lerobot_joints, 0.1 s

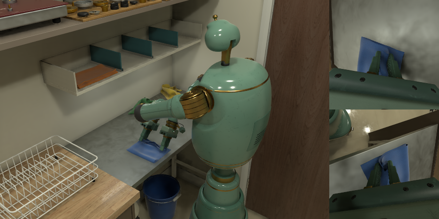R joints 65 13 -104 101 66 -49 110, 312 111 887, 0 57 -82, 0 82 57, 18. L joints 70 5 -101 72 98 -128 -63, 462 108 887, 14 57 -81, 0 -82 -58, 18. Torso joints 414. Base. Camera -592 1252 1919, 54 -69 -48, -79 -61 -1
{"right_j1.pos": 64.9, "right_j2.pos": 13.3, "right_j3.pos": -104.1, "right_j4.pos": 101.1, "right_j5.pos": 66.3, "right_j6.pos": -49.3, "right_j7.pos": 110.3, "right_grip.pos": 17, "left_j1.pos": 69.6, "left_j2.pos": 4.6, "left_j3.pos": -101.4, "left_j4.pos": 71.6, "left_j5.pos": 97.8, "left_j6.pos": -127.6, "left_j7.pos": -62.9, "left_grip.pos": 17, "t1.pos": 414.0, "forward.pos": 0.0, "left.pos": 0.0, "turn_left.pos": 0.0}

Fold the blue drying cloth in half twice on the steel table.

{"right_j1.pos": 65.6, "right_j2.pos": 12.4, "right_j3.pos": -104.5, "right_j4.pos": 100.9, "right_j5.pos": 67.1, "right_j6.pos": -51.3, "right_j7.pos": 111.7, "right_grip.pos": 17, "left_j1.pos": 69.6, "left_j2.pos": 6.0, "left_j3.pos": -100.6, "left_j4.pos": 73.2, "left_j5.pos": 96.9, "left_j6.pos": -126.2, "left_j7.pos": -63.7, "left_grip.pos": 17, "t1.pos": 414.0, "forward.pos": -0.2, "left.pos": 0.0, "turn_left.pos": 0.0}
